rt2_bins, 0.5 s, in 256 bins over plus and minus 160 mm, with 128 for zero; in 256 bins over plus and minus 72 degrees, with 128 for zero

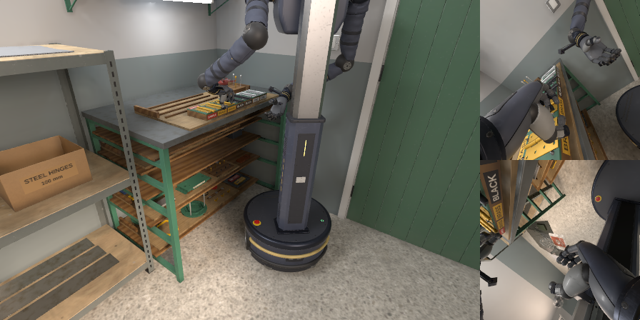R 34 145 912, -81 52 26, -15 24 -96, 45, tips 15 17 124, 21 77 125, 4 77 125, -12 78 122, -27 80 109. L 59 348 916, 31 -17 -94, -72 61 -34, 14, tips 17 -26 106, 17 -68 108, 6 -44 74, -10 -40 66, -22 -39 60. Base. Camera -1298 386 1314, 88 -6 -46, -7 -100 1

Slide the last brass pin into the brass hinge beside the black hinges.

0 128 128 128 128 128 128 135 128 128 128 128 128 128 128 128 128 128 128 128 128 128 128 184 161 179 92 123 126 216 129 128 128 128 128 128 128 128 128 128 128 128 128 128 128 128 128 128
